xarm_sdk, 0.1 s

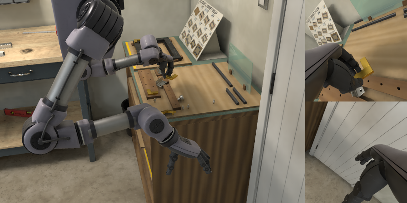R 256 -318 93, -1 -10 -100, 100 5 -2, 96, tips 15 -12 123, 26 105 124, 5 106 125, -16 106 122, -40 102 103. L 337 366 94, 1 5 -100, -75 -66 -4, 12, tips 15 -34 124, 22 -61 125, 5 -61 125, -12 -41 58, -27 -38 53. Base. Camera 31 -1135 843, 13 85 -51, 98 -18 -4
right.set_servo_cartesian([256.3, -317.8, 93.1, -179.1, 5.5, 92.8])
right.set_gripper_position(850)
right.move_thumb(15.0, -12.0, 123.1)
right.move_index(25.9, 105.4, 124.4)
right.move_middle(5.0, 106.2, 125.3)
right.move_ring(-16.1, 106.2, 121.7)
right.move_little(-39.7, 102.0, 103.2)
left.set_servo_cartesian([337.2, 366.1, 93.5, -177.9, 2.0, -48.9])
left.set_gripper_position(110)
left.move_thumb(14.6, -33.6, 124.0)
left.move_index(21.7, -61.1, 125.4)
left.move_middle(5.0, -61.1, 124.9)
left.move_ring(-11.6, -40.9, 57.5)
left.move_little(-27.3, -38.4, 53.2)
base.move(0.0, 0.0, 0.0)

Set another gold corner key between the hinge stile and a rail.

right.set_servo_cartesian([256.7, -317.7, 93.1, -179.1, 5.5, 92.8])
left.set_servo_cartesian([359.2, 419.1, 110.6, -175.2, 4.4, -40.3])
left.set_gripper_position(0)
left.move_thumb(16.9, -55.6, 115.3)
left.move_index(20.7, -49.0, 121.4)
left.move_middle(5.0, -50.1, 119.9)
left.move_ring(-11.4, -41.1, 57.2)
left.move_little(-27.3, -39.4, 51.2)
base.move(-0.1, 0.2, 0.0)
